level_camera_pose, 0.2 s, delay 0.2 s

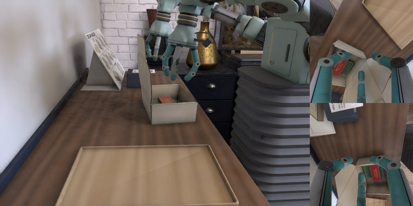R 6 187 1120, -18 98 -1, 81 14 -57, 47, tips 0 -32 146, 27 15 146, -28 16 146. L 69 189 791, -17 98 -7, -29 -12 -95, 58, tips 0 37 147, 32 -19 147, -32 -18 147. Base. Camera 370, 0 34 94, 100 -1 0
R501547530482598499581514443047t500500500i500500500m500500500 L517547448483598493471488405058t500500500i500500500m500500500 B500500500

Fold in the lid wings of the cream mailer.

R490541520461591490590536476045t500500501i500500501m501499501 L504541446459591494429464440017t500487497i486508496m514508496
